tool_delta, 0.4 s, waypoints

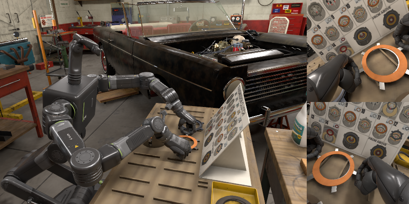R 110 627 841, 10 94 33, 95 0 -30, 0, tips 17 42 106, 19 52 107, 7 44 68, -10 41 61, -21 40 55. L 159 627 998, -4 99 -15, -96 0 30, 0, tips 17 -42 106, 19 -50 107, 7 -43 69, -10 -41 61, -21 -41 55. Base. Camera 642, -1 40 92, 100 3 0

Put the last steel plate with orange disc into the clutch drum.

R502500503499500502500t501500500i499499500m500500501r500499501l500500501 L502502503500500501500t501499499i500502499m500500500r500500500l500500500 B500500500
